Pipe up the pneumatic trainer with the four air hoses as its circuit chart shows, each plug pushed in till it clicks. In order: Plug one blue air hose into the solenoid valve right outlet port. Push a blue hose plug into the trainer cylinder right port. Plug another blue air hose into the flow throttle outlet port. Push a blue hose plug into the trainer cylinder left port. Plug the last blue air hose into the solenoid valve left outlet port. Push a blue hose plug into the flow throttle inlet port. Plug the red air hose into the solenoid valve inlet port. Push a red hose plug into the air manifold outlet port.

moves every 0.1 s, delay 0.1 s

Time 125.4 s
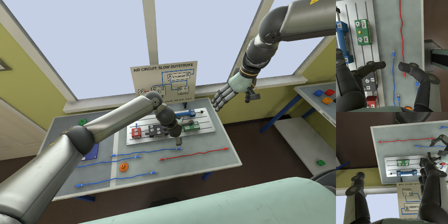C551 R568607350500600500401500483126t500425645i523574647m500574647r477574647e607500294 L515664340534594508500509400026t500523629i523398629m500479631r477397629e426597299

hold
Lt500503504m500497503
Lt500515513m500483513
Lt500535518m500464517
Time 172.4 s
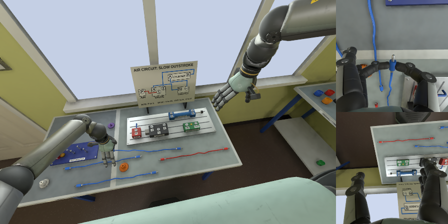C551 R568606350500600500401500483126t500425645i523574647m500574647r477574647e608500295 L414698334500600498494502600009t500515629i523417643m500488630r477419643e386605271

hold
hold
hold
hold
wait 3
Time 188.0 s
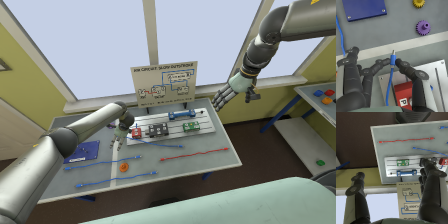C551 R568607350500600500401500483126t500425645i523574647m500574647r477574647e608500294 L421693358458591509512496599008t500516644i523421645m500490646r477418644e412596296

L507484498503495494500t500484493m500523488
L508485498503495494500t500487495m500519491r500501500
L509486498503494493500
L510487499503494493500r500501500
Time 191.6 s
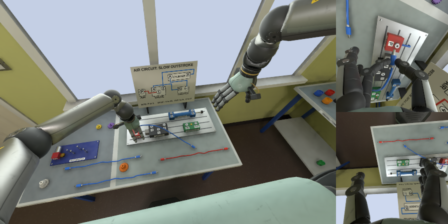C551 R568606350500600500401500483126t500425645i523574647m500574647r477574647e608500294 L450674361500597523464479591007t500515644i523421645m500490646r477421645e398589294

hold
hold
hold
Lt500490496m500514493r500501500
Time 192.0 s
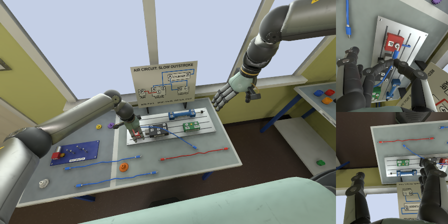C551 R568606350500600500401500483126t500425645i523574647m500574647r477574647e608500294 L450674361500597523464479591000t500511643i523421645m500498643r477421645e398589294

Lt500487494m500518490
Lt500503502i500477484m500495503r500476484
Lt500500502m500498503r500475484
Lt500499502
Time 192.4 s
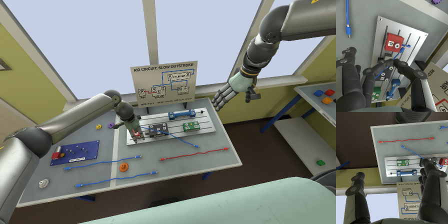C551 R568606350500600500401500483126t500425645i523574647m500574647r477574647e608500294 L450674361500597523464479591000t500512644i523405635m500495645r477405635e398589294

Lt500497501
Lt500498500m500498500
L502499499500502500500t500503500m500493500
L508499499500506499500t500507500m500490500
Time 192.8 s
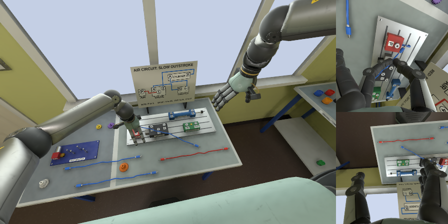C551 R568606350500600500401500483126t500425645i523574647m500574647r477574647e608500294 L450674361500597523465479591000t500511645i523398629m500493646r477398630e398589294

L516499499501510498500t500510500m500488501
L523500500501514498500t500511500m500488501
L527500500500516498500m500492500
L529500500500516497500
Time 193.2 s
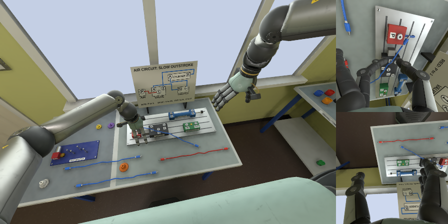C551 R568606350500600500401500483126t500425645i523574647m500574647r477574647e608500294 L459674361507597522483479596024t500521645i523398629m500480647r477398630e402589296

L530501499500516497500t500503500
L531501499500516497500m500499500
L532500498501516497500
L533501498501516497500
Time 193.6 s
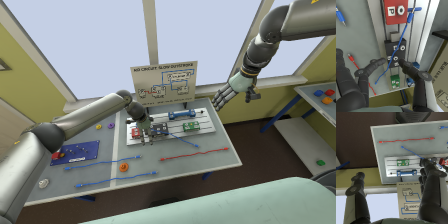C551 R568606350500600500401500483126t500425645i523574647m500574647r477574647e608500294 L473675361516597520506479598028t500524645i523398629m500478647r477398630e408590298

L533504498500514497500
L534507497500513497500
L533512497500511498500
L532516496500510498500
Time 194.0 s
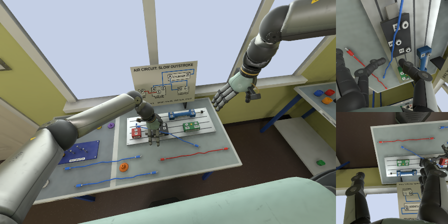C551 R568606350500600500401500483126t500425645i523574647m500574647r477574647e607500294 L488679360523596515524479595029t500524645i523398629m500478647r477398630e418591301

L530520496501510498500
L526523497501510498500
L522527499501508499500
L517530501
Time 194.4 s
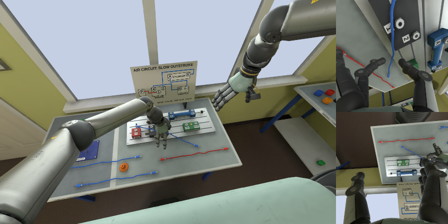C551 R568606350500600500401500483126t500425645i523574647m500574647r477574647e607500294 L500689360527595512536478590029t500524645i523398629m500478647r477398630e430594302

L510528502
L504522502500500499500
L501512501
L499505499
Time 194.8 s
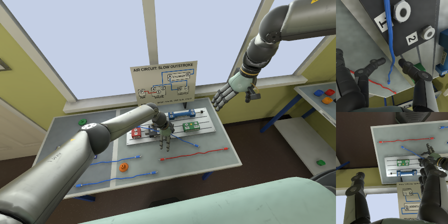C551 R568606350500600500401500483126t500425645i523574647m500574647r477574647e607500294 L503699361528595512537478590029t500524645i523398629m500478647r477398630e440597301

hold
hold
L499498499t500499500
Lt500495500m500504500
Lt500494500m500505500
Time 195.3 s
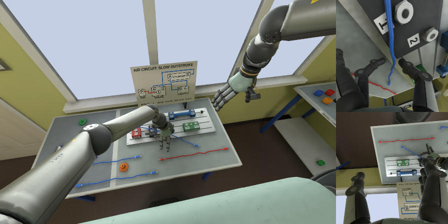C551 R568606350500600500401500483126t500425645i523574647m500574647r477574647e607500294 L503699361528595512537478590028t500524645i523398629m500478647r477398630e440597301

Lt500494500m500505500
Lt500494500m500505500
Lt500494500m500505500
Lt500494500m500505500
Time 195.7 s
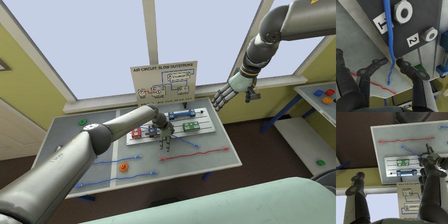C551 R568606350500600500401500483126t500425645i523574647m500574647r477574647e607500294 L503699361528595512537478590015t500517645i523398629m500484647r477398630e440597301

Lt500494500m500505500
Lt500494500m500505500
Lt500494500m500505500
Lt500494500m500505500
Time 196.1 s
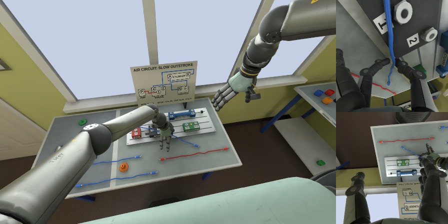C551 R568606350500600500401500483126t500425645i523574647m500574647r477574647e607500294 L503699361528595512537478590003t500510645i523398629m500490647r477398630e440597301

Lt500494500m500506500
Lt500494500m500506500
Lm500507499
Lt500496498m500506497
